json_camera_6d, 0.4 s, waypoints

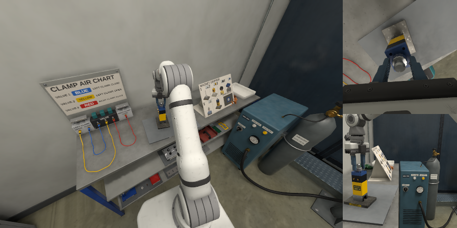R -75 -72 872, 0 75 66, 100 4 -5, 41. Camera 727, 0 -75 -66
{"arm": {"position": [-0.075, -0.072, 0.872], "rotation": [0.061, -0.660, 0.748, 0.998, 0.041, -0.046], "gripper": 0.041}}

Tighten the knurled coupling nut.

{"arm": {"position": [-0.075, -0.072, 0.873], "rotation": [-0.009, -0.661, 0.750, 1.000, -0.006, 0.006], "gripper": 0.024}}
